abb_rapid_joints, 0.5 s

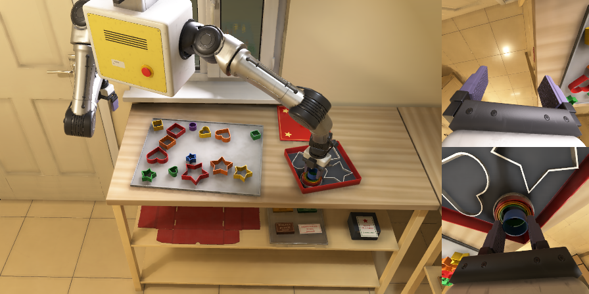R joints -45 72 -9 87 73 -36 16, 163 -623 64, 0 0 -100, -30 -95 0, 43. L joints -42 -9 25 138 10 -96 -24, 111 324 148, 0 0 -100, 0 -100 0, 94. Torso joints 654. Base. Camera -1067 -747 1319, 66 29 -69, 40 -92 0
T_ROB_R: MoveAbsJ [-44.5,72.1,-8.6,86.6,73.1,-36.1,16.3], vmax, fine, tool0;
T_ROB_R: g_MoveTo 42.9;
T_ROB_L: MoveAbsJ [-41.8,-9.1,25.0,138.0,10.1,-96.4,-23.5], vmax, fine, tool0;
T_ROB_L: g_MoveTo 94.0;
Set_torso [653.8];
Set_base [0.0,0.0,0.0];

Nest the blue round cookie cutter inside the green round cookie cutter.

T_ROB_R: MoveAbsJ [-42.5,70.9,-9.6,85.9,72.0,-36.9,16.2], vmax, fine, tool0;
T_ROB_R: g_MoveTo 40.0;
